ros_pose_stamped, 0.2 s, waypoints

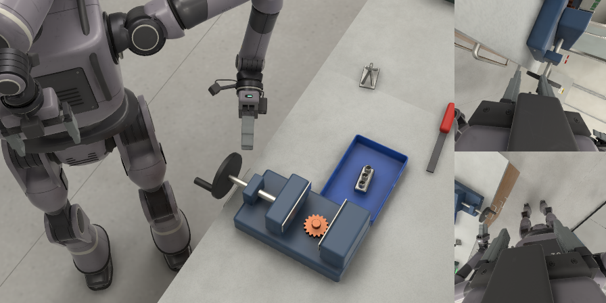R 339 38 444, 0 0 -100, 0 -100 0, 94. L 201 428 56, 89 -27 -37, 37 -3 93, 38. Camera 1112 306 1507, -53 4 -85, 21 97 -9
right_pose: {position: {x: 0.3390, y: 0.0376, z: 0.4444}, orientation: {x: -1.000, y: 0.000, z: 0.000, w: 0.001}}
right_gripper: {position: 0.0940}
left_pose: {position: {x: 0.2008, y: 0.4285, z: 0.0560}, orientation: {x: 0.643, y: 0.520, z: 0.317, w: 0.465}}
left_gripper: {position: 0.0381}

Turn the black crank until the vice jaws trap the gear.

right_pose: {position: {x: 0.3391, y: 0.0375, z: 0.4443}, orientation: {x: -1.000, y: 0.000, z: 0.000, w: 0.000}}
left_pose: {position: {x: 0.1964, y: 0.3931, z: 0.0482}, orientation: {x: 0.609, y: 0.483, z: 0.344, w: 0.527}}
